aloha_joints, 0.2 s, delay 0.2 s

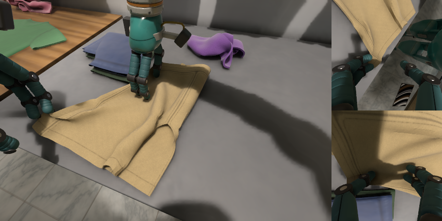R joints 91 -1 -86 54 87 -74 -107, 425 155 797, -2 1 -100, -100 1 2, 64, tips 0 -34 145, 12 50 146, -12 45 146. L joints 98 96 -125 141 -90 41 -94, 211 256 857, -15 -32 -94, -80 -52 30, 59, tips 0 38 145, 12 -40 147, -12 -37 146. Torso joints 479. Base. Head 20 52. Camera 177 25 1026, 58 21 -79, 34 -94 0
[1.712, 1.667, -2.186, 2.467, -1.564, 0.709, -1.632, 0.47, 0.000, 0.038, 0.145, 0.012, -0.040, 0.147, -0.012, -0.037, 0.146, 1.592, -0.011, -1.507, 0.938, 1.521, -1.291, -1.863, 0.51, 0.000, -0.034, 0.145, 0.012, 0.050, 0.146, -0.012, 0.045, 0.146, 0.479, 0.000, 0.000, 0.000, 0.349, 0.907]

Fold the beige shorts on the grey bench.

[1.705, 1.716, -2.178, 2.473, -1.641, 0.726, -1.856, 0.52, 0.000, 0.041, 0.146, 0.012, -0.042, 0.147, -0.012, -0.039, 0.147, 1.587, -0.011, -1.528, 0.940, 1.493, -1.272, -1.851, 0.47, 0.000, -0.037, 0.145, 0.012, 0.037, 0.146, -0.012, 0.041, 0.146, 0.478, 0.000, 0.000, 0.000, 0.347, 0.907]
